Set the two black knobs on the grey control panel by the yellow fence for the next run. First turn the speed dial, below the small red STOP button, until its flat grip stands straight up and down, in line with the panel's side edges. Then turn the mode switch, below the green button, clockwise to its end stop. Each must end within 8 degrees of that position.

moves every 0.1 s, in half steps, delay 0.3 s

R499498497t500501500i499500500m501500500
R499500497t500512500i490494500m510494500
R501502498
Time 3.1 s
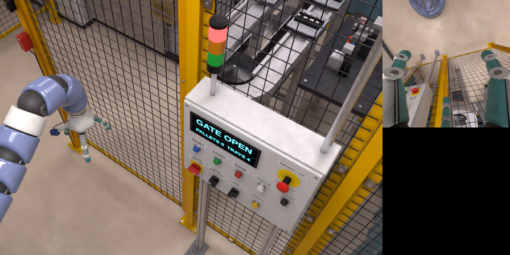C554 R414768435500600500485500599142t500418647i571541647m429541647e387706376

R504508498t500510499i491495499m509495499
R508514498t500507499i491495499m509495499
R511520497t500506500i490495500m510495500
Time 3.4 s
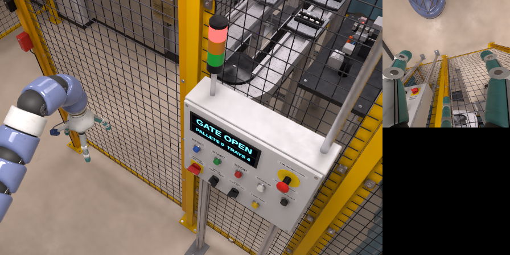C554 R414768435500600500484500599140t500422647i568539647m432539647e387706376

R516524496503500499500t500505500i490494500m510494500
R519532495504500498500t500506500i489494500m511494500e500508488
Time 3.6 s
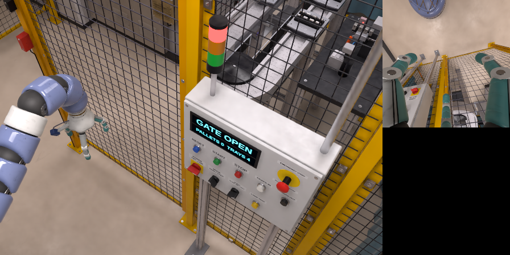C554 R414768435500600500484500599123t500430647i560535647m440535647e387706376

R522538494508502495500t500507500i490494500m510494500
R524542495510502494500t500508500i490494500m510494500
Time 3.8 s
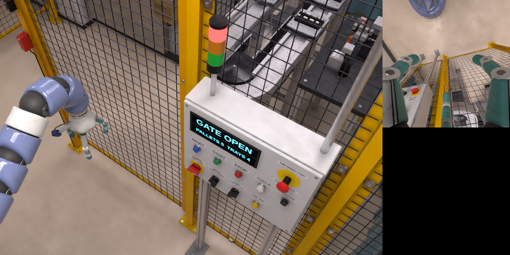C554 R415770435500600500485500599111t500435646i554532646m446532646e387707376

R529546494516504493500t500509500i490494500m510494500
R529550494518502492500t500509500i490494500m510494500
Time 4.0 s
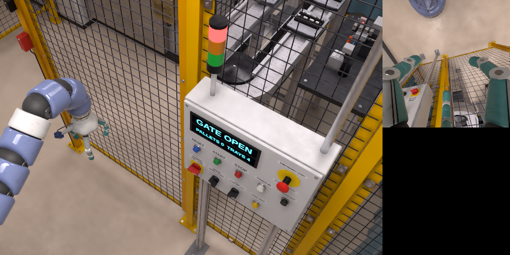C554 R417773435500600501485499599096t500439646i547527647m453527647e388708375

R532550493520504489500t500509500i490494500m510494500
R530544492519506491500t500511500i496497500m504497500
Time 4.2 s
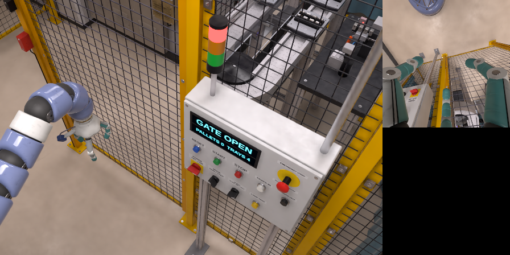C554 R419776435501600503485498599087t500443647i542525647m458525647e388709374

R527532493516506493500t500512500i496497500m504497500
R522520494513504494500t500512500i497498500m503498500
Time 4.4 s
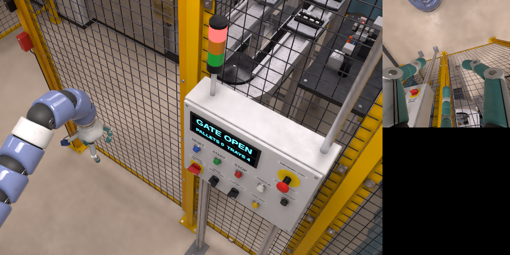C554 R421780435503600507486494599074t500449646i536521647m464521647e387713372

R513514494t500503499i492496498m508496498
R509510496508500495500t500513496i480489492m520489492
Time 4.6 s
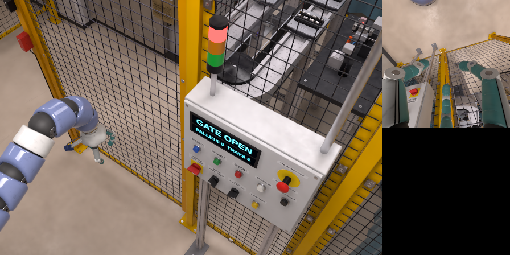C554 R423784434506599512487489599063t500455647i532518647m468518647e386717369

R512504503510502494500t500505499i495498499m505497499e555616477
R515504502510502494500t500511498i491495497m509495497e577630471
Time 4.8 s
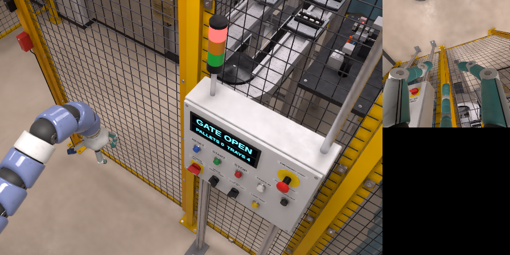C554 R426786434508598516488485598053t500464647i530517647m470517647e386720366

R511512497t500496502i511506504m489506504e594634467
R502528489506498494500t500495502m490506503e600638459
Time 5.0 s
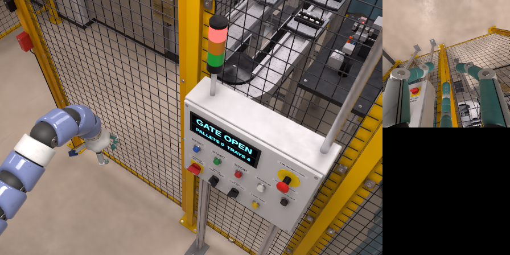C554 R427787434509598518488483598033t500469644i519511643m481511643e387723365

R500542484509496493500e602632449
R501554479510496492500e605628439
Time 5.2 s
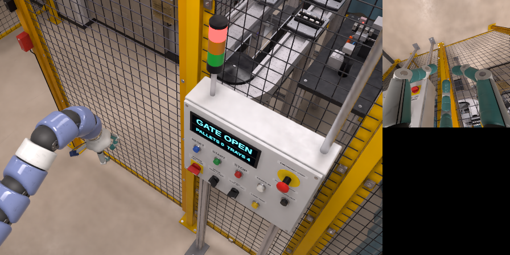C554 R429786435510597520490481598029t500473644i518510643m482510643e390729364

R505558480512496491500e611620433
R510562478515498490500e611612426
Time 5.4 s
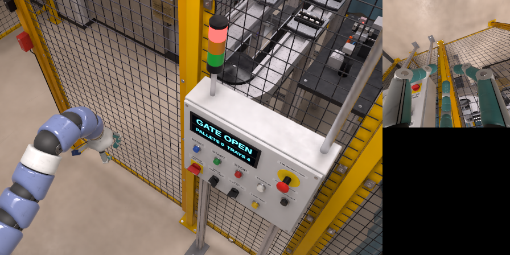C554 R430785436511597522491479597042t500469646i524514645m476514645e393732363

R520566477519500491500e616606422
R527568479522500490500e613602418
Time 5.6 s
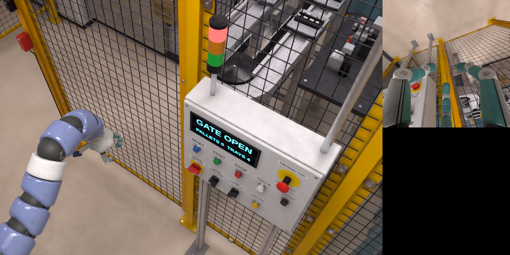C554 R431787435513596524490477597049t500467646i528516646m472516646e398739361

R534566478525502489500e610600419
R539564477528504488500e604602417
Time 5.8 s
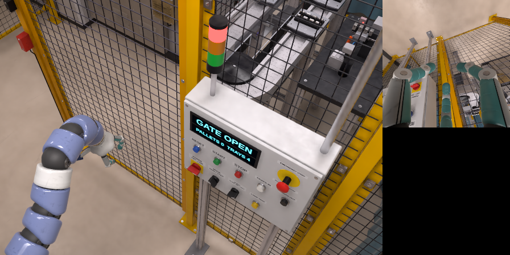C554 R432791434516595528489474596049t500467646i528516646m472516646e408750354

R545560478530504488500
R555558477535506488500
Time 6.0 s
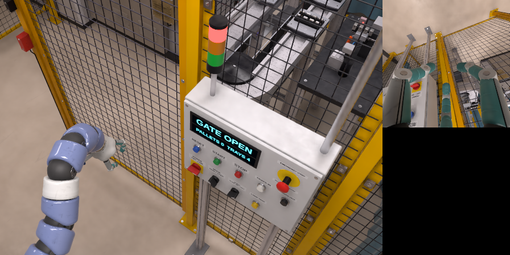C554 R434794434519593532489470595050t500467646i528516646m472516646e413753351

R562560474536506486500
R567554472540506484500
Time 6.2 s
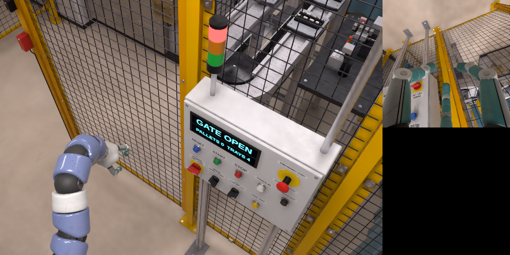C554 R437799432523590538488464593050t500467646i528516646m472517646e420761345

R570554467540506484500
R574550469541506482500
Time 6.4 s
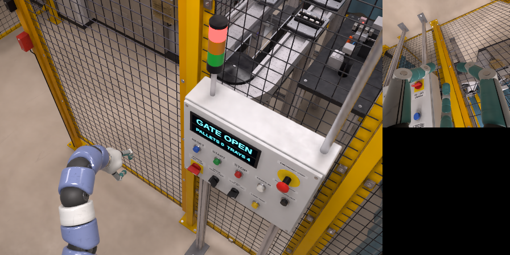C554 R442805431528584547488455588050t500467646i528516646m472517646e429771335

R580546470541506482500
R584544468541506482500e522636411
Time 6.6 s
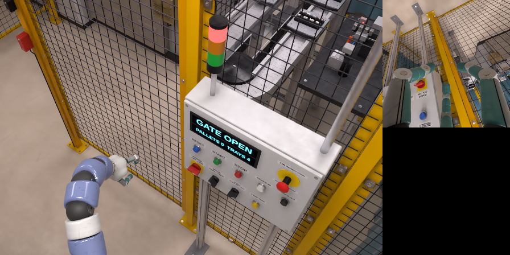C554 R448809429533577554488447584050t500467646i528516646m472517646e434777326

R586536465542506480500
R590534462543506481500
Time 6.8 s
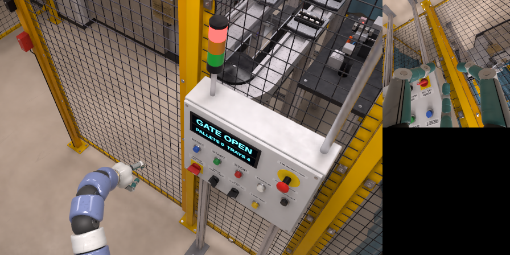C554 R452812427536572560487441579050t500467646i528516646m472517646e436779322

R593526460544508480500
R590524462542506480500
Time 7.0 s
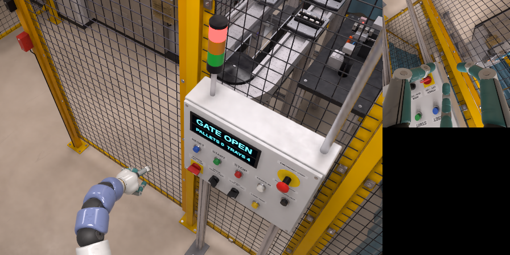C554 R459815425540564565485434574050t500467646i528516646m472517646e439785315

R588526461539506481500
R591522463536506482500
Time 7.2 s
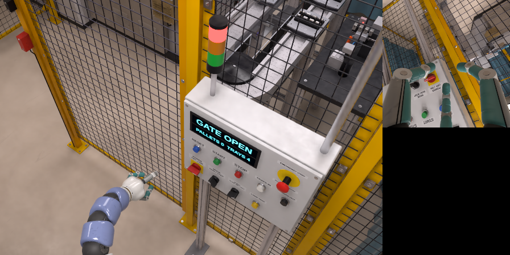C554 R465818423544555571483428567050t500467646i528516646m472517646e440797309

R592520461533506483500
R593522460531506483500
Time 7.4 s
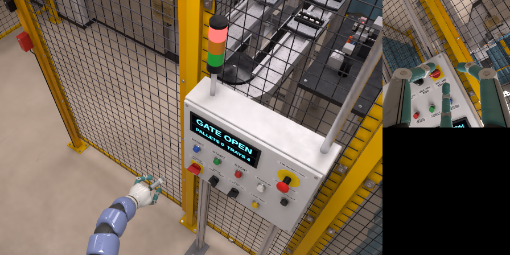C554 R474821419549542576480420557050t500467646i528516646m472517646e441806299

R593520460530506485500
R590514462527504486500
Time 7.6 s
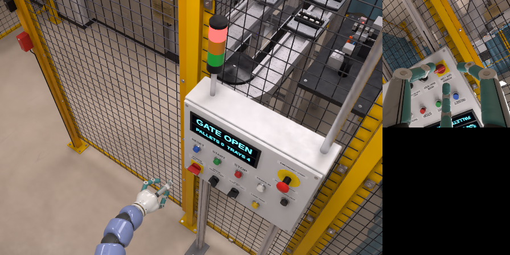C554 R480821417552534578478417551050t500467646i528516646m472517646e441809297

R587510463524504486500
R584510464521504487500
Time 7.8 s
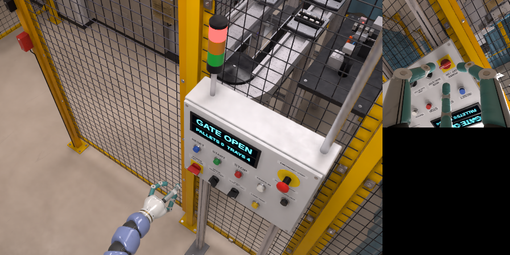C554 R489823413555524580474413543050t500467646i528516646m472517646e442817291

R580508463520504489500
R577502464517502491500
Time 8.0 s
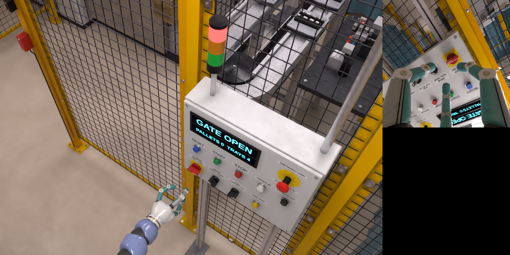C554 R495824411556517581472412538050t500467646i528516646m472517646e441820290

R575500463514502492500
R575498467
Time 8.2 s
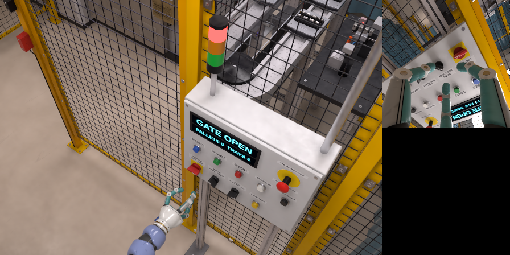C554 R502825408558511581470411533050t500467646i528516646m472517646e441824288

R571496470506502497500
R565494473
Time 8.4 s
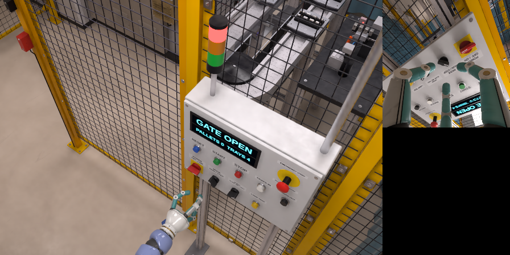C554 R508825405559505581468410529050t500467646i528516646m472517646e441828288

R559494474503500499500
R554496476
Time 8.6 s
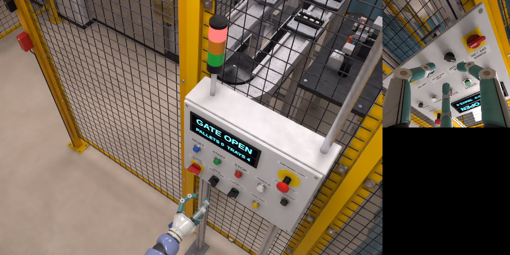C554 R514825402559502581467410527050t500467646i528516646m472517646e442829287

R547496479
R538494483
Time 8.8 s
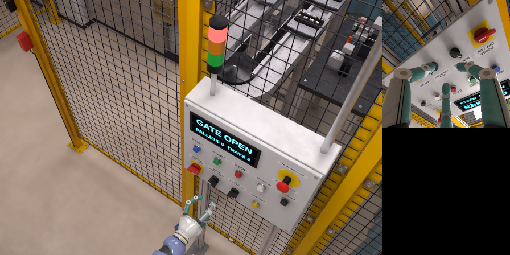C554 R520824401559500581466409525050t500467646i528516646m472517646e445829287

R532494484
R523496488
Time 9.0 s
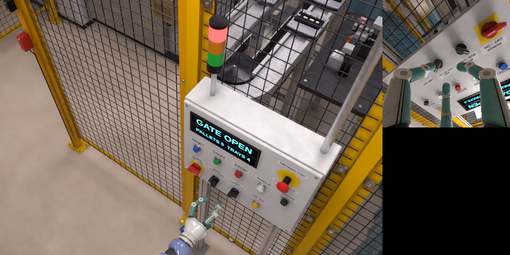C554 R526824398559500581466409525050t500467646i528516646m472517646e449827285

R517498491
hold
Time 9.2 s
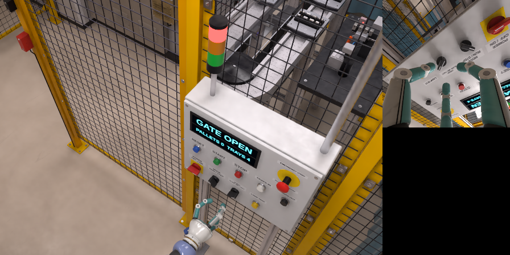C554 R528824397559500581466409525050t500467646i528516646m472517646e450826285

hold
hold
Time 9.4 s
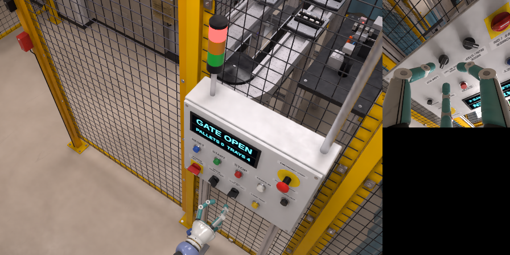C554 R530824396559500581466409525050t500467646i528516646m472517646e451825284

hold
hold
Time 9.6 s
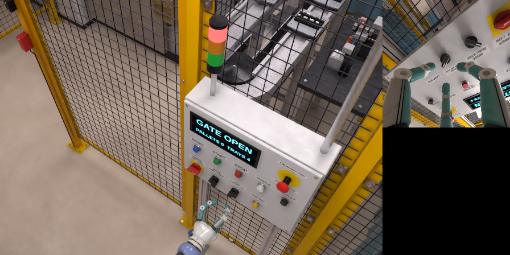C554 R531824395559500581466409525050t500467646i528516646m472517646e452825284

hold
R497498501
hold
R495498501
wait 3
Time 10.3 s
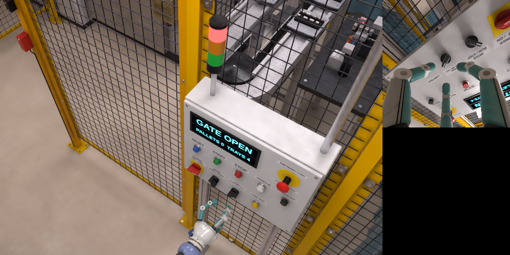C554 R532824395559500581466409525050t500467646i528516646m472517646e452825284

Rt500501500i499500500
R499498502t500505500i496498500m504498500
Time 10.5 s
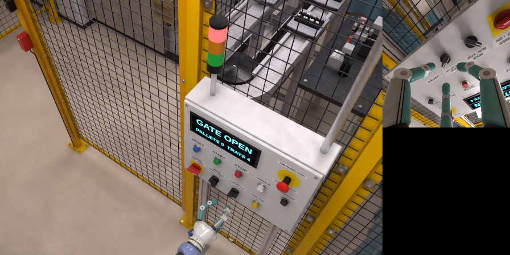C554 R531824395559500581466409525050t500467646i528516646m472517646e452825284

R501498503498500499500
R503498506t500505500i496498500m504498500
R504498509498500496500t500501500i499500500m501499500
R505496512t500506498i492495497m508495497
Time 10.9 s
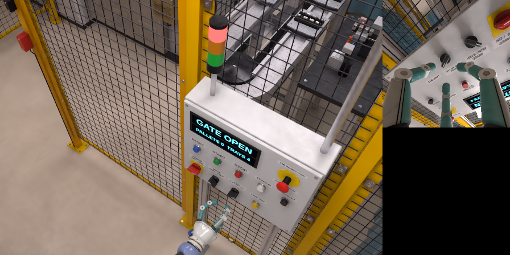C554 R531824395559500581466409525048t500468646i527516646m472516646e452825284

R504496514498500496500t500501500i499499500m501499500
R505494515498500496500t500506498i493496497m507496497
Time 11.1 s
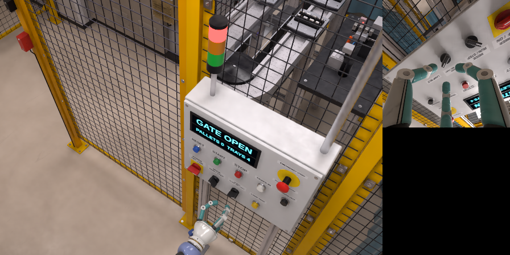C554 R532824396559500581466410525040t500472646i524514646m475515646e452824285

R505494515498500496500t500498501i502502502m498501502
R506494513
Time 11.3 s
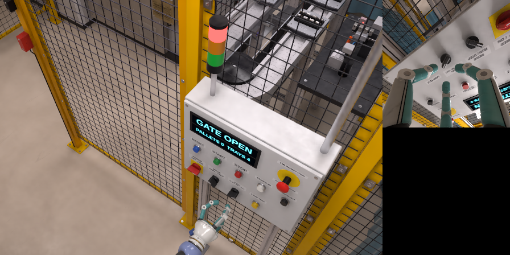C554 R532824396559500581465410526037t500473646i523513646m477514646e452824285

R506494513498500496500
R506496513
